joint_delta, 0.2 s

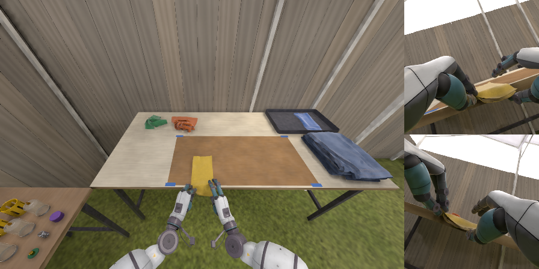R joints 7 39 -59 102 -103 -51 137, 466 -54 786, 81 36 -47, 50 0 86, 58, tips 21 49 153, 30 125 155, 5 130 155. L joints -7 31 -39 111 -97 -30 124, 465 49 813, 74 -34 -58, -62 0 -79, 0, tips 18 -48 153, 30 -62 155, 6 -64 154. Torso joints 564. Base. Head 0 42. Camera 118 0 1551, 74 0 -67, 0 -100 0

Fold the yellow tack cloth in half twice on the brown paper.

R494508509525524514477501t500500500i500500500m500500500 L500500500500500500500500t506473490i499519492m501507497 E500500
